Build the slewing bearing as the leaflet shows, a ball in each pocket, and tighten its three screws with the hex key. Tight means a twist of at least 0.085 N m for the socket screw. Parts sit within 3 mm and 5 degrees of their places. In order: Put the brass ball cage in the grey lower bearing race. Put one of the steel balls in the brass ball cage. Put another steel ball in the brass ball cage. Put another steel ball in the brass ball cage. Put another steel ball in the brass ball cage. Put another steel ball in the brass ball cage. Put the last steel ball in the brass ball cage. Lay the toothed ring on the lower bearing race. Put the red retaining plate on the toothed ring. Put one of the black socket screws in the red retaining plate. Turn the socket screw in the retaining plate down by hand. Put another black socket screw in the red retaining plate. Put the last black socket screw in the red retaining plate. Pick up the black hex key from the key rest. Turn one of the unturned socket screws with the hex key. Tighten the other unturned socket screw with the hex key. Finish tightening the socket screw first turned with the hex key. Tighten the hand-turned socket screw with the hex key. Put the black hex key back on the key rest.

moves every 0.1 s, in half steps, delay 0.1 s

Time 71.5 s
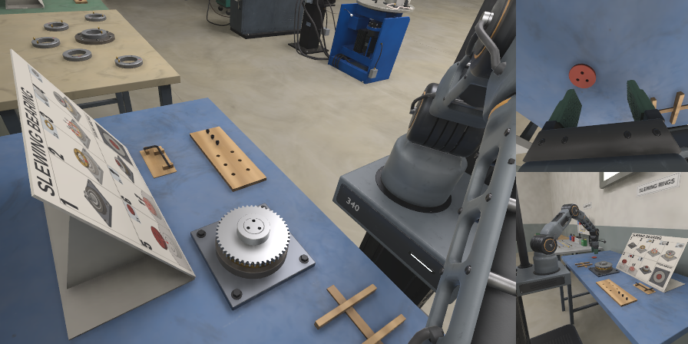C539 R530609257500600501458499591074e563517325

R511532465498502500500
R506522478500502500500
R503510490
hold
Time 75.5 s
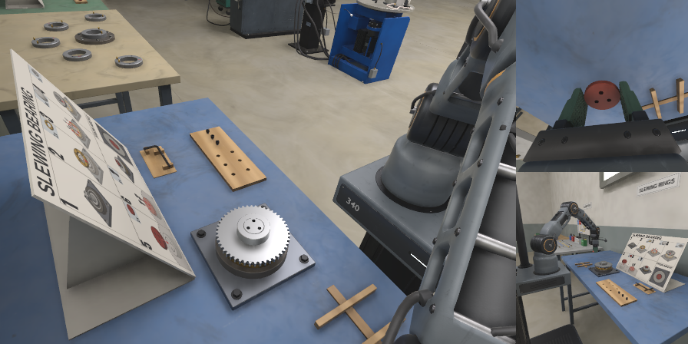C539 R526603265500600499475501597053e563514328

R469476600502488500500
R473484596500488500500
R473492590500488500500
R474496588502488500500
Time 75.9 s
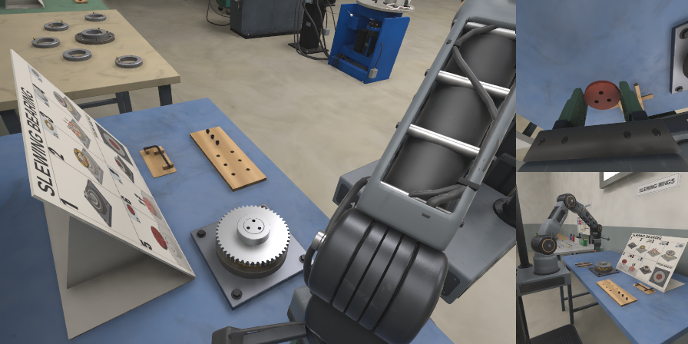C539 R520598285500600499466501594053e563504341

R473496592502488500500
R471498596500488500500
R469500598500490500500
R469500598502490500500
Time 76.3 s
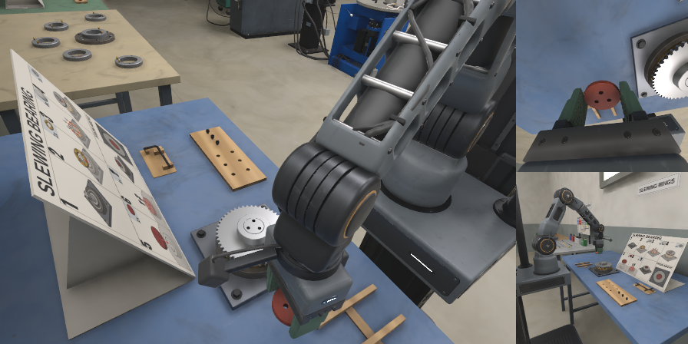C539 R514598304500600499458501591053e563499351

R469498598502488500500
R469498596502488500500
R469498592500488500500
R474498584500488500500
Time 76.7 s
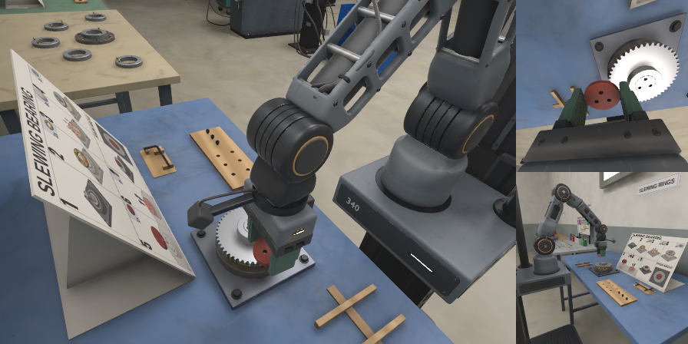C539 R508598324500600500451500587053e564496360

R478502579502490500500
R482514561502494502500
R485526543502496500500
R490528521500498500500
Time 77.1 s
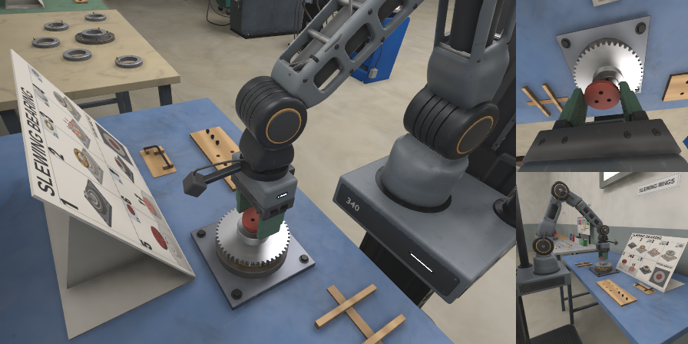C539 R504600339500600500446500584053e563495366

R496522506
hold
hold
hold
